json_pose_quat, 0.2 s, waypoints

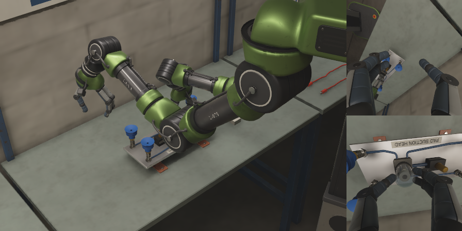R 565 -291 129, 4 7 -100, 37 92 8, 33, tips 0 -25 145, 12 25 146, -12 25 146. L 689 55 351, -7 -1 -100, 98 17 -7, 64, tips 0 41 145, 12 -40 146, -12 -40 146. Base. Camera -142 1070 1284, 38 -70 -60, -89 -46 -2
{"right": {"position": [0.565, -0.291, 0.129], "rotation": [0.013, 0.191, 0.981, 0.038], "gripper": 0.033, "thumb": [0.000, -0.025, 0.145], "index": [0.012, 0.025, 0.146], "middle": [-0.012, 0.025, 0.146]}, "left": {"position": [0.689, 0.055, 0.351], "rotation": [0.022, -0.642, -0.766, 0.027], "gripper": 0.064, "thumb": [0.000, 0.041, 0.145], "index": [0.012, -0.040, 0.146], "middle": [-0.012, -0.040, 0.146]}, "base": [0.000, 0.000, 0.000]}

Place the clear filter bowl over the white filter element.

{"right": {"position": [0.564, -0.290, 0.128], "rotation": [0.015, 0.386, 0.922, 0.032], "gripper": 0.019, "thumb": [0.000, -0.017, 0.143], "index": [0.012, 0.017, 0.144], "middle": [-0.012, 0.017, 0.144]}, "left": {"position": [0.690, 0.055, 0.350]}}
